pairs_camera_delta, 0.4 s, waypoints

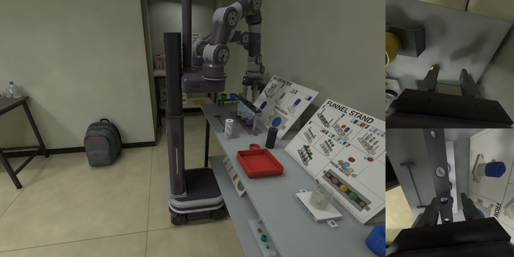R 355 -202 1171, 0 89 46, 97 -11 21, 53. L 512 -232 1480, 3 95 31, 99 -7 13, 51. Base. Camera 533, 0 -89 -46

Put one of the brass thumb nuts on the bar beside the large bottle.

R: position x=-2 y=+0 z=+0 rotation rx=+0.0 ry=+0.1 rz=-0.1 | L: position x=-2 y=-1 z=-1 rotation rx=+0.0 ry=+0.1 rz=-0.1 | base forward=+29 left=-1 turn_left=-0.1
